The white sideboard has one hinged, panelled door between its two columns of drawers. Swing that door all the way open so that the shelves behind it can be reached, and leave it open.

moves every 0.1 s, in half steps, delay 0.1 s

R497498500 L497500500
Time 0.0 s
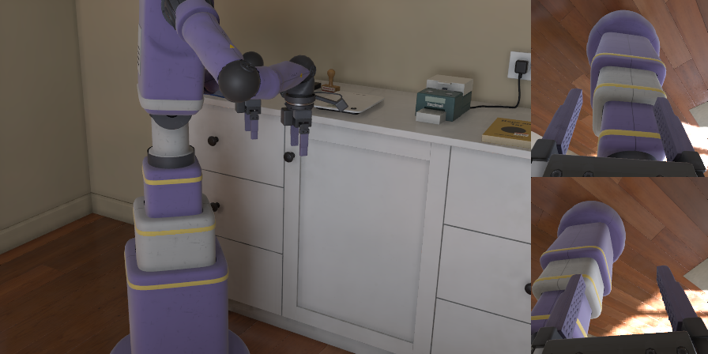C520 R525632648500600500523500403068e492581603 L496641710500600500523500403068e450611737

R497502500 L497504500
R499512502e500518503 L497512500e501514496
R499526502e502534504 L498524503e500530493
R496538502e502544501 L499538502e500540493
R496546502e500548503 L497548500e500542497
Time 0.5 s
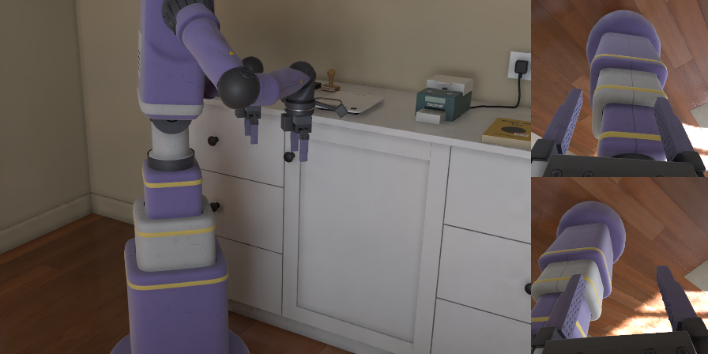C520 R525636648500600500523500403068e491585604 L496645710500600500523500403068e449614736

R497550500e502548504 L497550500e500542503
R497544500e503544502 L499544502e505540504
R497538500e503542502 L499538502e506540505
R499536502e503542502 L497538500e506540505
R499538502e503542502 L497540500e506540505
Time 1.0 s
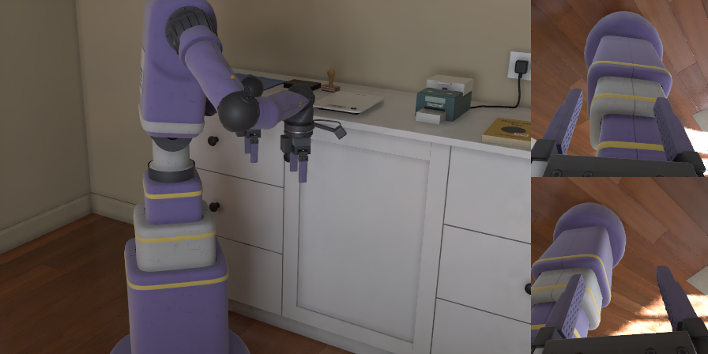C520 R525649648500600500523500403068e491597604 L496658710500600500523500403068e449625736

R497538500e504542501 L499540502e506540505
R497538500e504542501 L499538502e506542505
R497540500e504544501 L497538500e506542505
R497540500e503544502 L497540500e506542505
R497538500e503544502 L499540502e506542505
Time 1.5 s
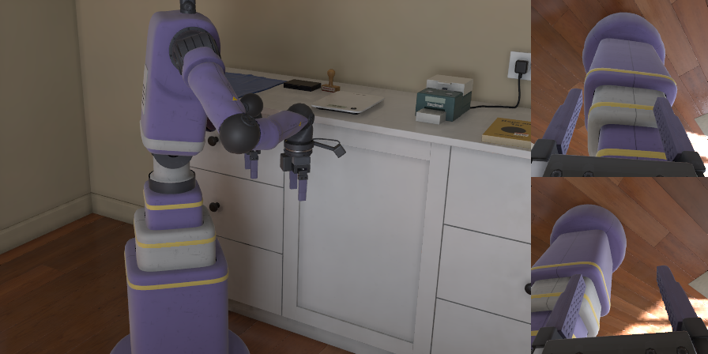C520 R525662648500600500523500403068e492611603 L496671709500600500523500403068e450639738

R499540502e504544501 L499540502e506542505
R499534502e506542502 L499534502e508542503
R499522502e506536499 L499524502e510538503
R497510500e504520501 L497512500e509522501
hold
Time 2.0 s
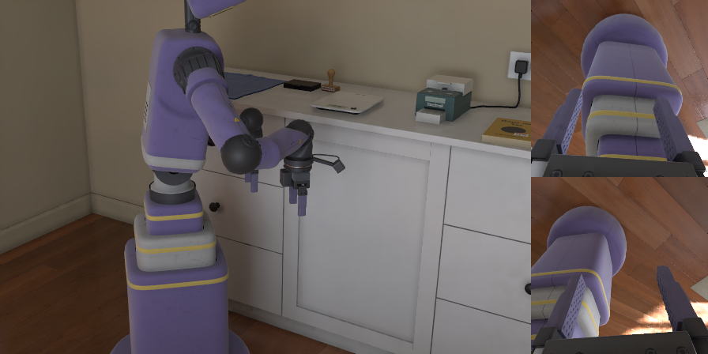C520 R525669648500600500523500403068e493620603 L496678710500600500523500403068e452649739

hold
L499500502
hold
R499500502500500500460
R502494501500500500460 L503496510503498500500e516496519
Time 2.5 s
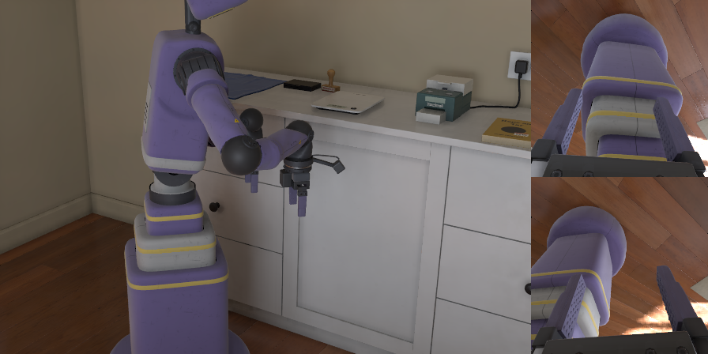C520 R525669648500600500523500403068e493620603 L496678710500600500523500403068e452649739

R504486501500502497460 L509492521507494498500e534488542
R510472503499504494460 L521486542512488497500e556474566
R518458503499506494460 L535478565521482495500e571458579
R522450504500506493465 L542474578525476496500e572446575
R525448503501506491500 L543474583526474494500e561444562
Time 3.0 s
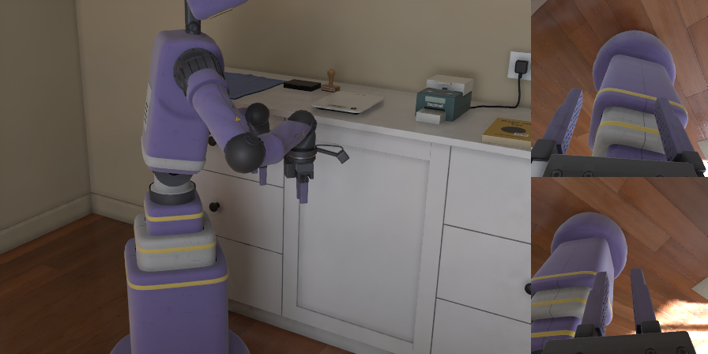C520 R529661649504600500519499402006e495618603 L504674723502599515536514408068e466640756

R528450503500506493500 L544474586526476494500e548448550
R531450505500506493500 L542476588526476494500e538452540
R535452506499506492500e532482514 L540480588529476494500e529458528
R536456504499506492500e533472509 L538484587529476494500e527460524
R541462505500508493500e532480514 L537490589527476493500e527456524
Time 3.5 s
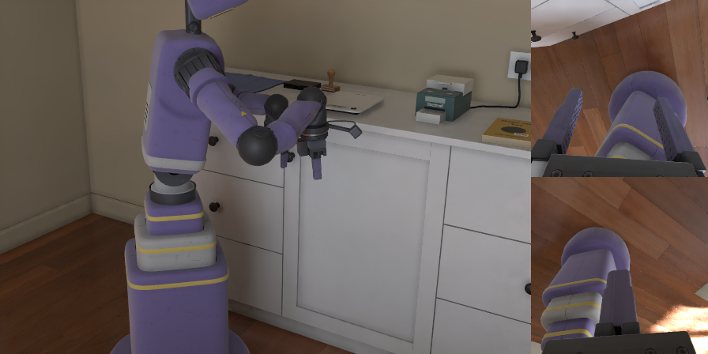C520 R538649650511599500514498401000e501615605 L514669744501592539555532423068e474629766

R542470506500508493500e529488518 L536496590527476493500e521464518
R536480504500504493500e524490515 L530506591526476494500e514480505
R525488503500502493500e515492511 L521518590526478494500e510494497
R512494501e510496507 L513532581524482495500e506502495
L505544571518488496500
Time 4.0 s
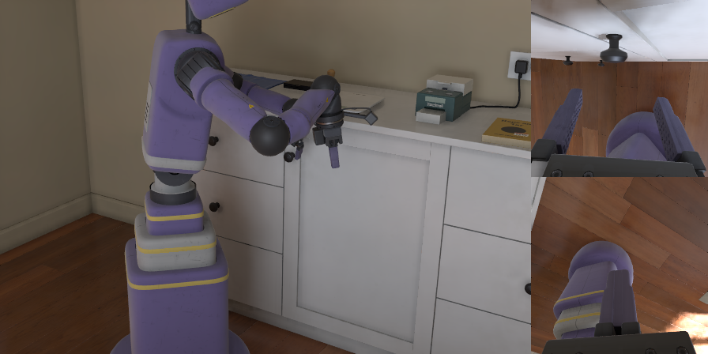C520 R547643651516599499509498400000e507611608 L523671769494580559572545447068e479622770

L499546556510494497500
L495542541
L494532525
L493520512
L495510504
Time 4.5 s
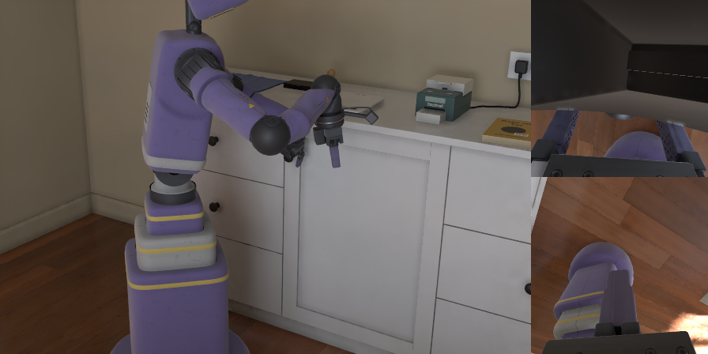C520 R548643651517599499509498400000e507610608 L523682782492576564575547454068e478624769

hold
L498500499
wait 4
R497498500 L496498499
hold
L496498499
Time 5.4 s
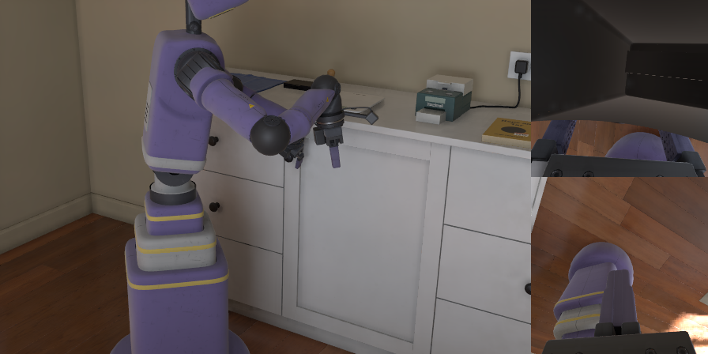C520 R548643651517599499509498400000e507610608 L523682782492577564575547453068e477624769

hold
hold
L499502502500500500488
L499504504500500500460
L500502503500500500460
L500498500500500500460
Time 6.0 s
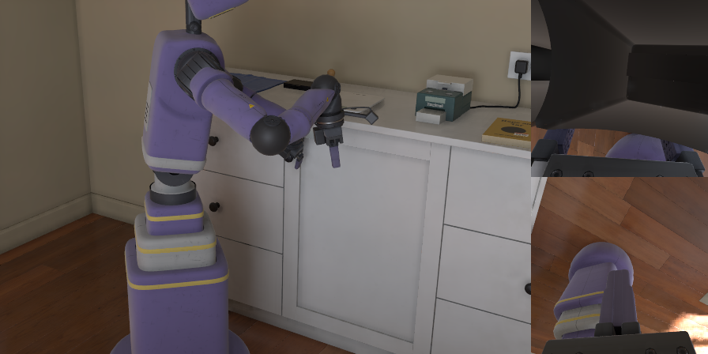C520 R548643651517599499509498400000e507610608 L523683782492577564575547453052e477624769

L498498499500500500460
L497498500500500500463
hold
L497498498
L493498490500498500500
L487498481500496500500
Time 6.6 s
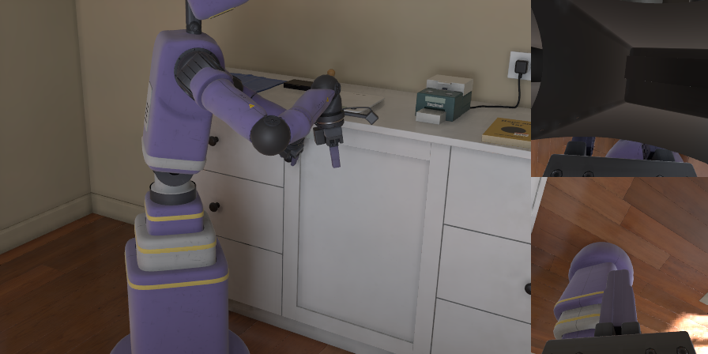C520 R548643651517599499509498400000e507610608 L523683782492576564575547454034e477624769

L478498462500490500500
L470498443500486500500
R495498496 L463498426500482500500
L461500415499480502500
L464500410499480502500
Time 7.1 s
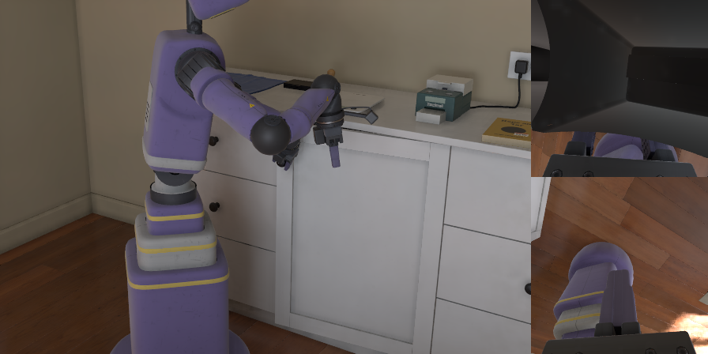C520 R547642651517599499509498400000e507610607 L515683766483576562581547465034e477629764

L467500409499480502500e525516462
L475500415499482502500e541494471
L480500426499484502500e547482473
L486500445497488500500e538484475
L491500464497492500500e523492482
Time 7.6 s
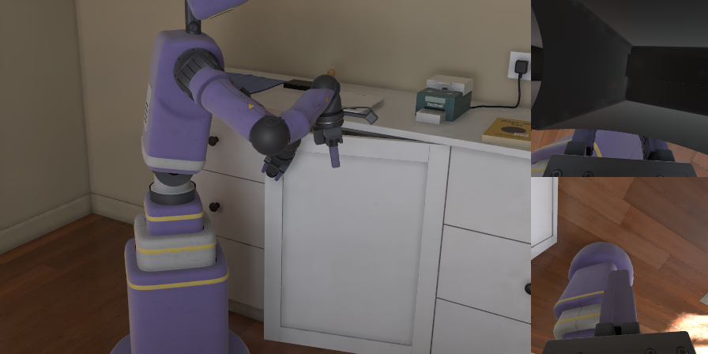C520 R547643651517599499509498400000e507610608 L509683746473576559586547479034e484630757

L496498482e513496489
hold
hold
hold
L498498499500502500534
hold
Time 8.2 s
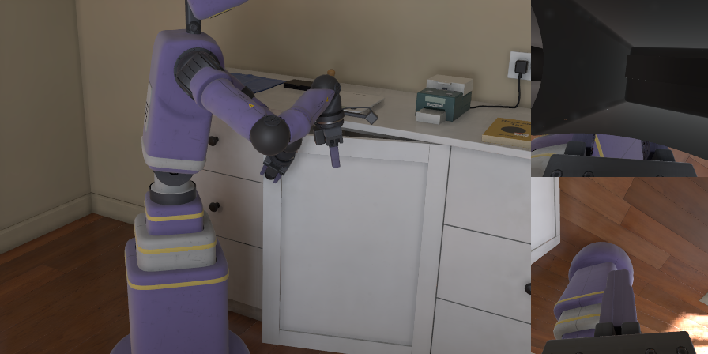C520 R547643651517599499509498400000e507610608 L508683742471576558586547482034e487629755

hold
hold
hold
hold
L499498502
L502490494e514488498
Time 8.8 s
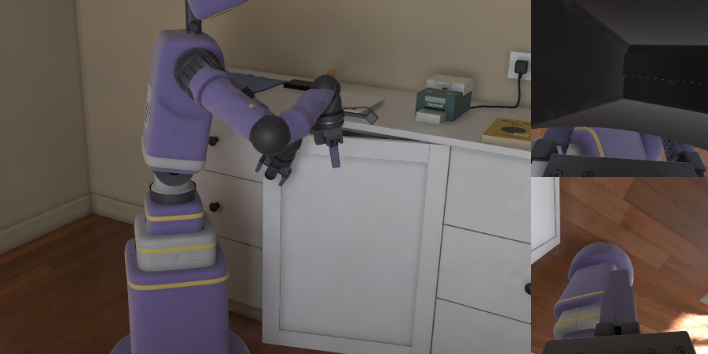C520 R547643651517599499509498400000e507610608 L508683742471576558586547481068e487629755

L506476485497500500460e527476497
L509452477496502499460e538458503
L510430473492504497460e541440508
L505412479488506496460e535428520
L501400488482508497465e524422532
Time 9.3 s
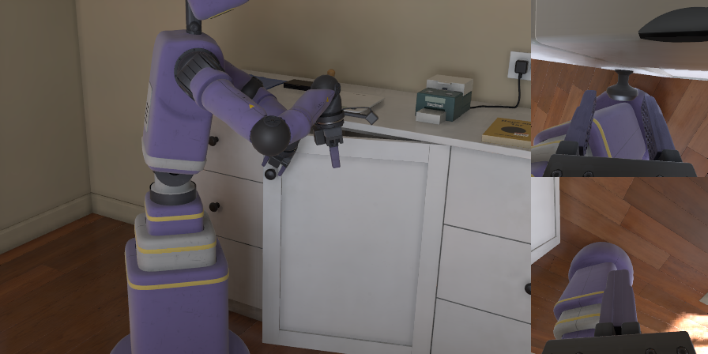C520 R548643651517599499509498400000e507610608 L511673737473578556586545478035e494620756

L502400494478510496500e513416537
L506408499475514494500e504410535
L515422513473516493500e488420541
L527440527470516493500e470442548
L541460539468516494500
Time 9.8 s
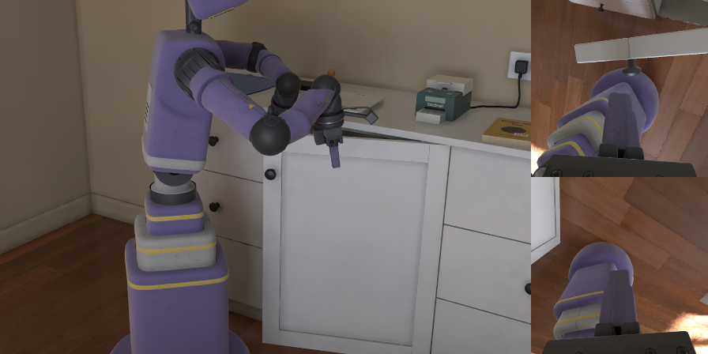C520 R547643651517599499509498400000e507610608 L513648736484590541585534459000e495598767

L549478548467516491500
L554494552468518489500
L553508553470518490500
L545524547471516492500
L536540536476514492500
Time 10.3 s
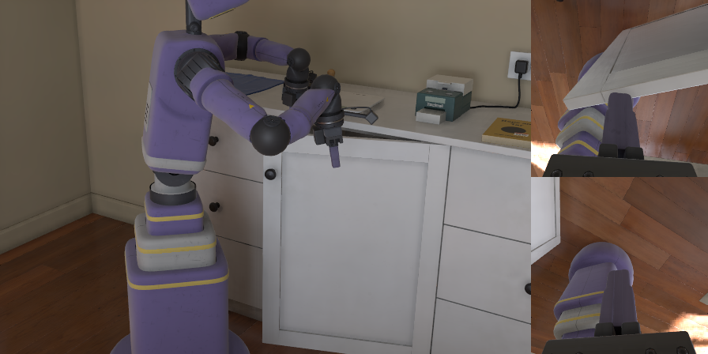C520 R547643651517599499509498400000e507611608 L527644749495599513578512438000e484593777

L520556517485510494500
L504564501494504495500
L497552480498504496500
L494534464500510497500
L494518451501520496500
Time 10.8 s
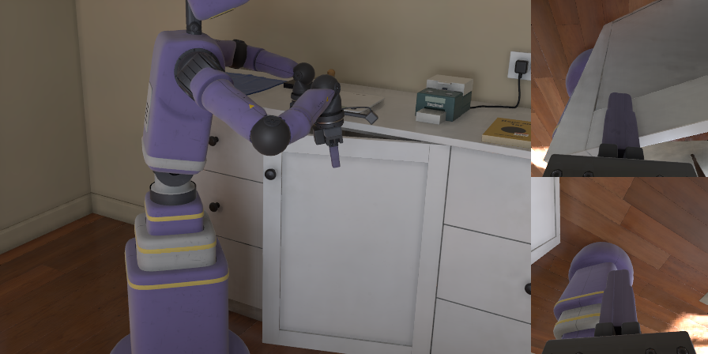C520 R547643651517599499509498400000e507611608 L532657752500600500573500431000e482600778

L495506442500528493500
L498500434501532491500e528500478
L501498431503534490500
L505496429504536491500
L508496424504536491500
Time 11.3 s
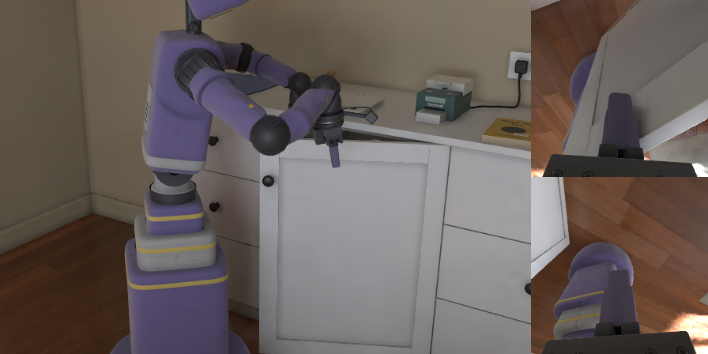C520 R547643651517599499509498400000e507610608 L532660734508600501550497413000e490602771

L513496421504534488500
L516496420505532486500
L519496423505528486500
L521496426504524488500
L522496432504520488500
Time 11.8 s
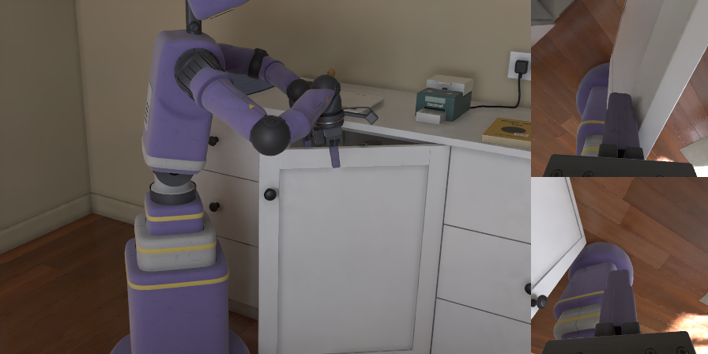C520 R547643651517599499509498400000e507610608 L536659714518598502523498403000e499603761

L524496440504516488500e528496444
L524498446504510488500
L525496452501506488500
L523496458501502488500
L523496462501500488500
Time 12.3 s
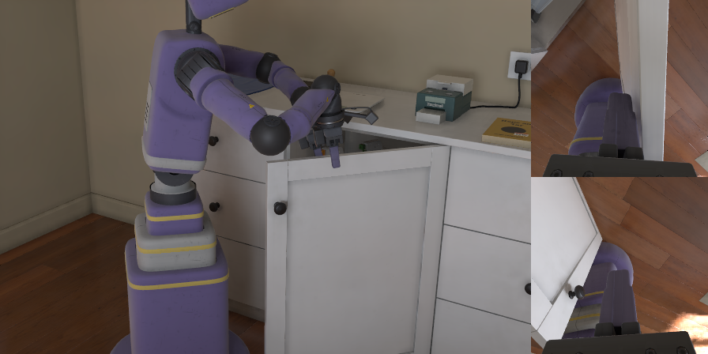C520 R547643651517599499509498400000e507610608 L543659697529596503510500400000e506603746

L522498466500500490500
L520498470499500492500
L514496481500500493500
L508498489
L504498495
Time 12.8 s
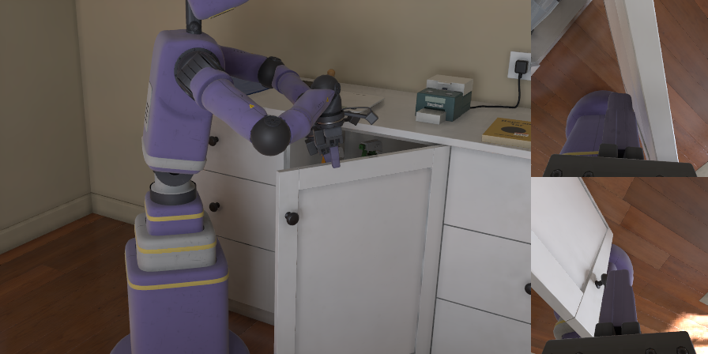C520 R548643651517599499509498400000e507610608 L550658688536593504509500400000e508604736

hold
hold
hold
hold
hold
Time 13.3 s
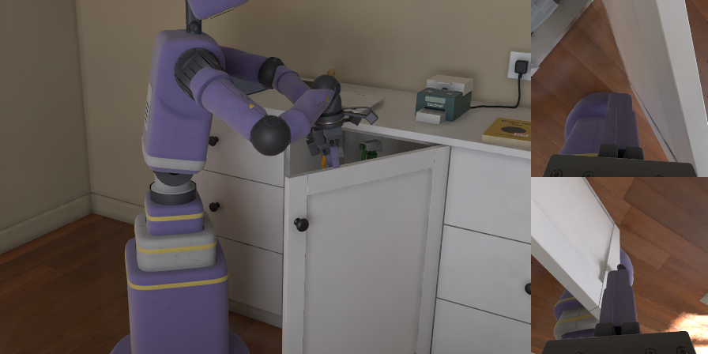C520 R547643651517599499509498400000e507610608 L550658687537593504509500400000e508604735

L496498505
hold
hold
hold
hold
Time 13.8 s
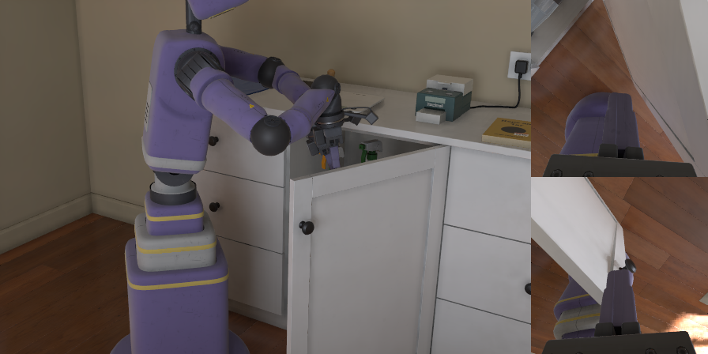C520 R547643651517599499509498400000e507610608 L550658688537593504509500400000e508604736

R489500515 L489490512
R479500532500498500500 L480480525500500500540
R464504556500496500500e521506523 L467466545500500500540
R453512575500494500500e529500531 L457454565500500500540e487470572
R454528570500492500500e525506533 L452450579500500500540e477466582
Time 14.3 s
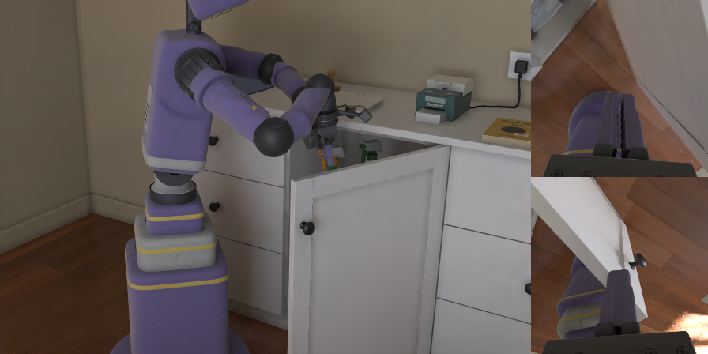C520 R543643657517599500510498401000e509612610 L546654693537593503510500400011e507602743

R463544555502494501500e513520529 L453450585500498500540e466468584
R480556527502496501500 L457452583502498501527
R496558505 L461456578502500501500
R510544483500502500500 L469466559
R522526466500506497500 L480478537
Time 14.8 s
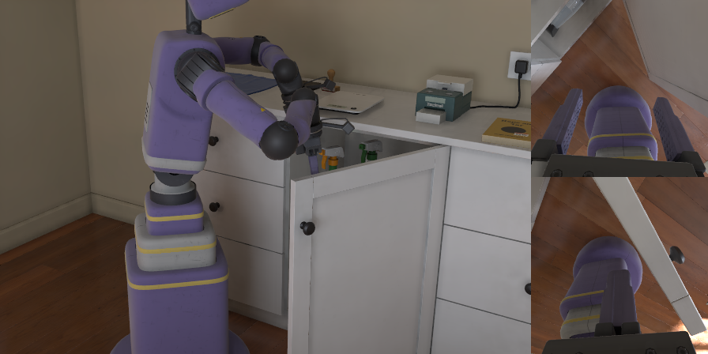C520 R537656669516599501515498401000e511616616 L535641715538593503510500400068e497594765

R535512451500512493500 L489490519
R545502441501516488500
R555500434501520486500
R562496431501522481500
R568494433501520478500
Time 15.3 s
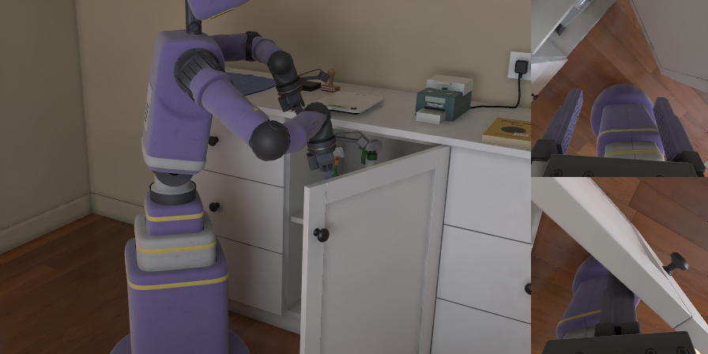C520 R549660654525597498500498400000e505612607 L532638720537593504510500400068e493592770

R569494439499518474500
R567496445498516472500
R566496449498514472500
R566494457498512472500
R564494463497510470500
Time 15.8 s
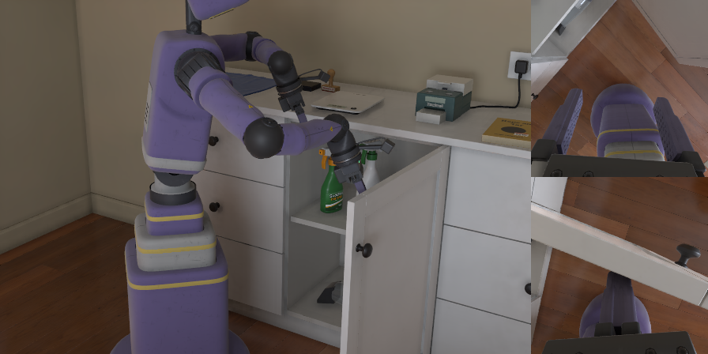C520 R567659639544589493486499401000e504611605 L532638720537593504510500400068e493592770

R560496469497508470500
R557496472496506472500
R555494478496504472500
R551494480496502472500
R546496484494500474500
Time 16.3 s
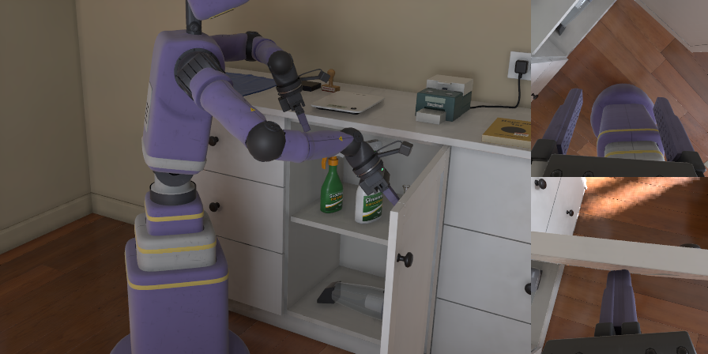C520 R584659630565575487479501402000e505614608 L533638720537593504510500400068e493592770

R544496487493500475500
R539496491495502476500
R535494493495502479500
R532494494494500481500
R527496497496500482500
